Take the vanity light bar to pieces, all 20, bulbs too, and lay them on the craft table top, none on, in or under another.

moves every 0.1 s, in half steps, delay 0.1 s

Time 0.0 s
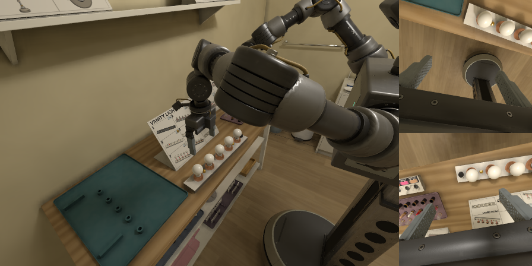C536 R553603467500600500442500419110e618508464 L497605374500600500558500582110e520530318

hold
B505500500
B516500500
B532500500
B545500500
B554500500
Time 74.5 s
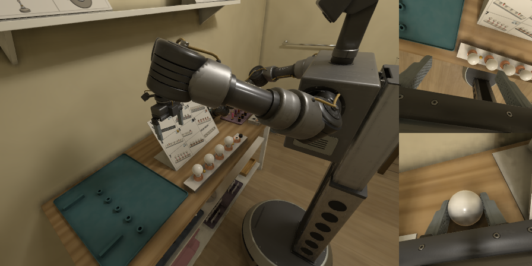C536 R490678550429546553560500580051e586600525 L465605397500600500558500582110e487529340

R500502500
hold
hold
R500502500500500500515
R500502500500500500513
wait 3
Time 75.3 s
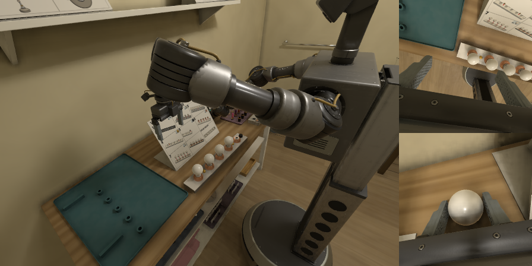C536 R490679550429546553560500580064e586600525 L465605397500600500558500582110e487529340

hold
hold
hold
R502494500
R504488500498500498504
R506480498
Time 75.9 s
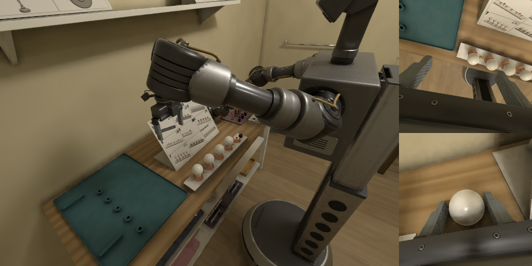C536 R490678550429546553560500580064e586600525 L465605397500600500558500582110e487529340

R508472495498500498500
R513466491496500496500
R515464489496502494500
R523458482493504489500
R534456472489506485500
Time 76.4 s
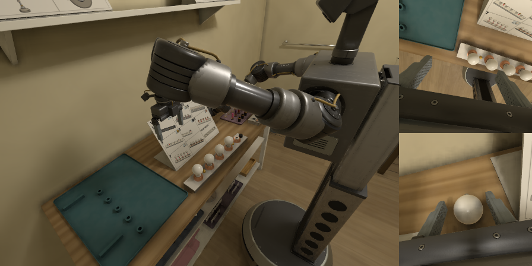C536 R493671548431550553561500579068e589593530 L465605397500600500558500582110e487529340

R544450465485508483503
R549452461483508481500
R540460471487506485500
R527472482491504489497
R515488491
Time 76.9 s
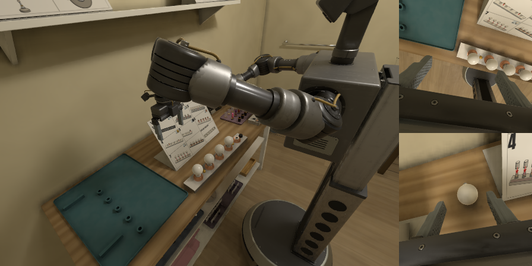C536 R503660540441564550565501576071e595586536 L465605397500600500558500582110e487529340

R504496496498502496500
hold
R500500500
hold
hold
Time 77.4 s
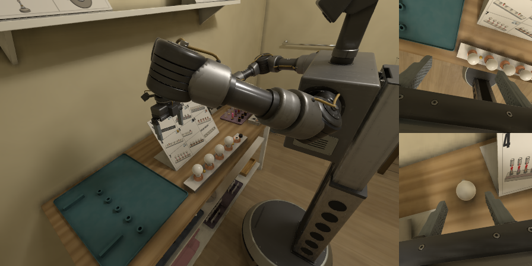C536 R505658539444567549566500575066e594585536 L465605397500600500558500582110e487529340

hold
R511498493498504498500
R523494482494510494500e490494495
R542490467489516489500
R559482456483522485500e475486484
R570480447481528483500e463462479
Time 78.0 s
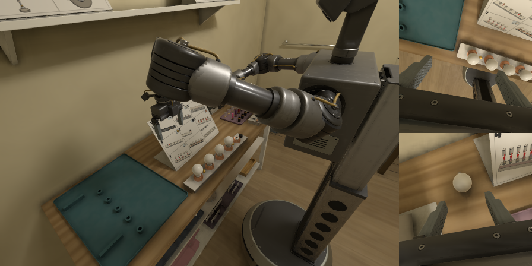C536 R511657534451572549571501570066e593584535 L465605397500600500558500582110e487529340

R574474445479530483500e456432473
R574472445479532483500e460412473
R580476445477532480500
R572470443477532484500e474412474
R566484440477532486500e478420472
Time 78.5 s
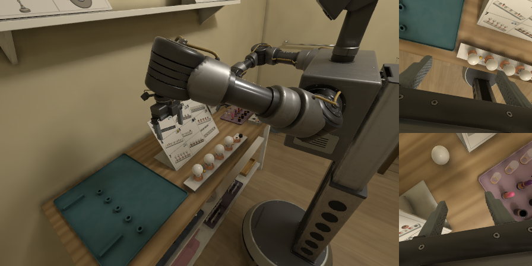C536 R529650520474586543587501550066e585569530 L465605397500600500558500582110e487528340

R552484445479534489500e478424468
R540488447479536489500e480440469
R527490452480536493500e480446467
R521494453480538495500e482452467
R517496455482538495500e488462473
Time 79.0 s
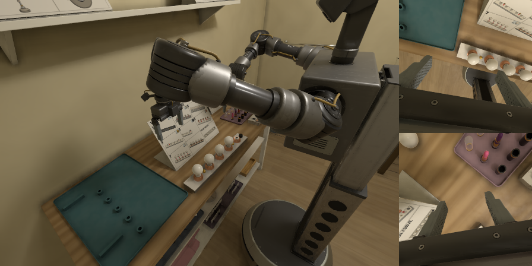C536 R540647507492594533598501522066e580552523 L465605397500600500558500582110e487529340

R513496455482538497500e490470477
R513496455482536499500e495476486
R513494453482536501500
R515494455482536501500
R513494455484538501500
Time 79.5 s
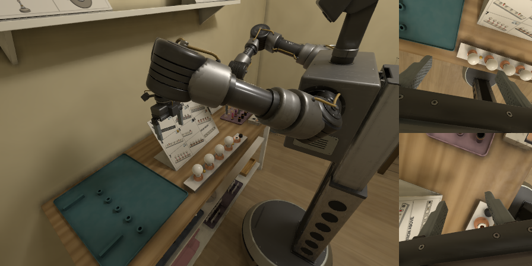C536 R544646495501598519599501489066e578545518 L465605397500600500558500582110e487529340

R507496454486538503500
R500498448488538503500
R490500443492538503500
R482502441494538502500
R478506436496540502500e468512464
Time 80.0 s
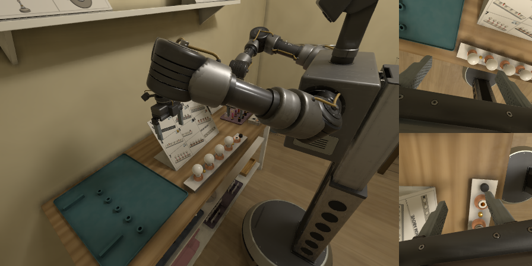C536 R544645482503600508590501456066e577548518 L465605397500600500558500582110e487529340

R476506436496540502500
R478506436496540504500
R480504437496540504500
R478504436496540504500
R476504438496540504500
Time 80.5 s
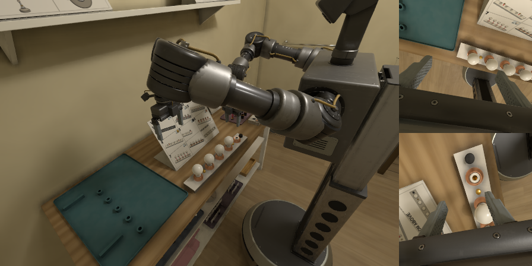C536 R538647466503600503569500427066e569552509 L465605397500600500558500582110e487529340

R478506440496540504500e475506460
R482508445498540504500e477492456
R483510453498540504500
R487512461498540504500
R488516475498540502500
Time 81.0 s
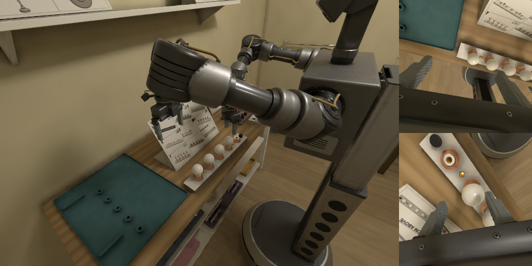C536 R533649452501600500539500408066e563553499 L465605397500600500558500582110e487529340

R491518485500538502500e491516485
R495520492500538500500
R494518494500536500500
R496514496500526500500
R498512498500518502500
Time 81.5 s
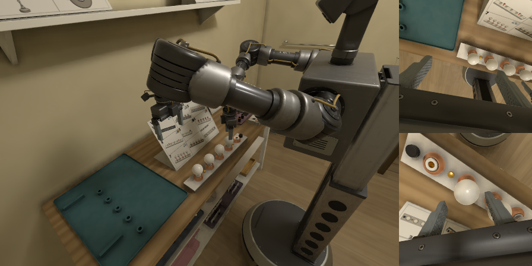C536 R531653449500600500507500400066e561559496 L465605397500600500558500582110e487529340

hold
R502502500
R502500500500500500500
hold
hold
R500504500
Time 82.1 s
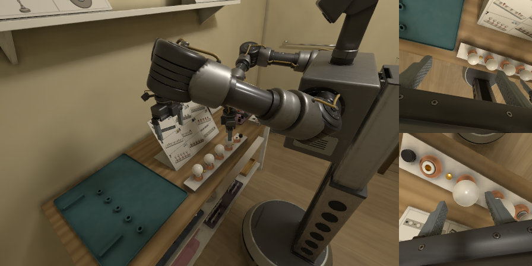C536 R531655449499600500501500400066e560561496 L465605397500600500558500582110e487529340

R500510500
R500520500
R500528500500500500503
R500534498
R500536500
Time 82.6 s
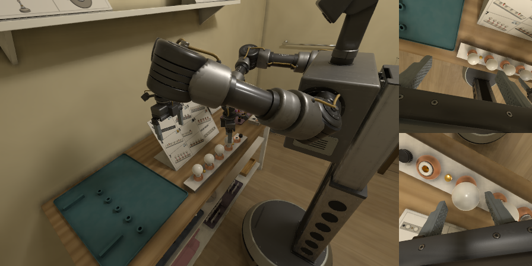C536 R531659449500600500501500400066e560563496 L465605397500600500558500582110e487529340

R500536500500500500497
R500532500500500500495
R502524500
R502514502
hold
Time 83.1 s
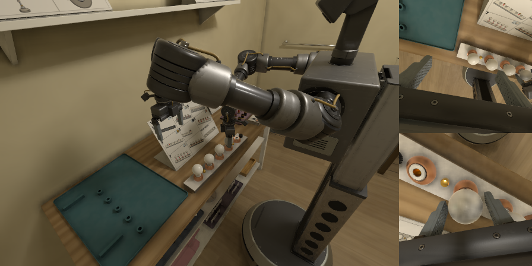C536 R531667448500600500501500400064e559570495 L465605397500600500558500582110e487529340

hold
hold
R500500500500500500496
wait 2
R502500500500500500496
hold
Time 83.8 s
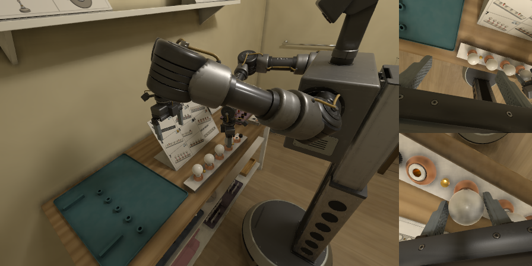C536 R531667449500600500501500400060e559570495 L465605397500600500558500582110e487529340

R500500500500500500496
hold
R500500500500500500496
hold
R500500500500500500496
R500500500500492500500
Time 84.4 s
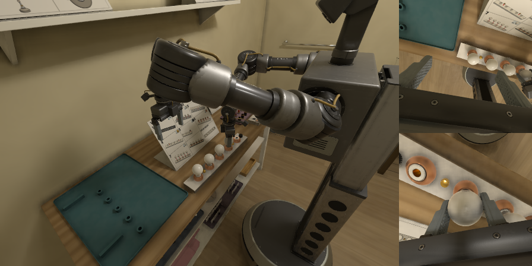C536 R531667449500600500501500400051e559570495 L465605397500600500558500582110e487529340

R500500500500478500500e498488494
R500500498500454500500
R500500500500424500500
R500500500500404500500
R502500500500392500500e495470484
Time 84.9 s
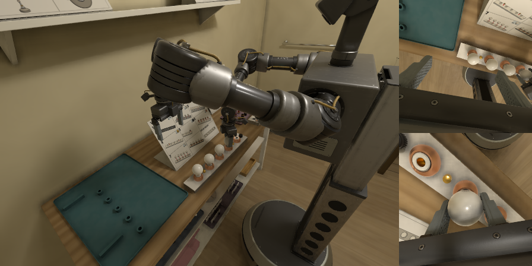C536 R531667448500600500523500403051e559568494 L465605397500600500558500582110e488529340

R502498500502390500500
R500498500502390502500
R500498500500390500500
R500498500500388500500e498488494
R500498500500390500500e500496498
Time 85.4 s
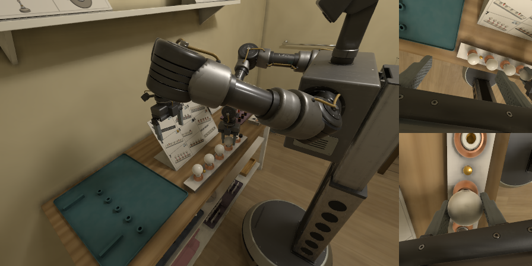C536 R531667448500600500596500471051e558561490 L465605397500600500558500582110e487529340

R500498500500390502500e500500502
R500498500500390502500e500500500
R500498500500388500500e500500500
R500500500500388500500e500500498
R500498500500390500500e500500500
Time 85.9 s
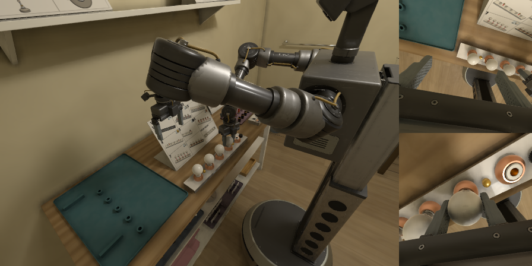C536 R531667448500600500578500563051e558561490 L465605397500600500558500582110e487529340

R500498500500390502500e500500500
R500498500500390502500e500500500
R498498500500388502500e500498498
R498498500500388500500e500500498
R500498500500390500500e500500498
